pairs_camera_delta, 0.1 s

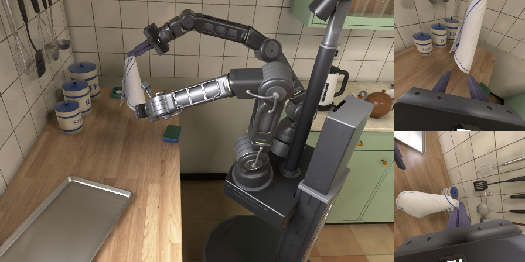R -258 -302 1194, -86 43 25, -50 -69 -52, 2. L -206 -73 1171, -39 3 92, 89 -22 39, 50. Camera 824, 5 -81 -58

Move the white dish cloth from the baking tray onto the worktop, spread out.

R: position x=+0 y=+0 z=+0 rotation rx=+0.0 ry=-0.1 rz=+0.1 grip=-2
